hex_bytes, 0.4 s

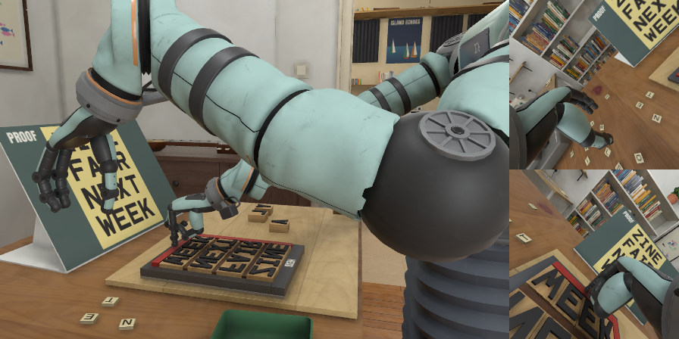R -149 261 702, -31 95 9, -91 -32 27, 0, tips 18 37 68, 15 39 104, 5 37 63. L -195 112 430, 0 100 0, 96 0 -29, 48, tips 13 -9 105, 18 -70 105, 4 -70 105. Base. Camera 313, 0 17 99, 100 0 0

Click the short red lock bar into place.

8047FA815800800800FFF800800800800800800800800800800800800800800800644800800800800800800800800800800800800
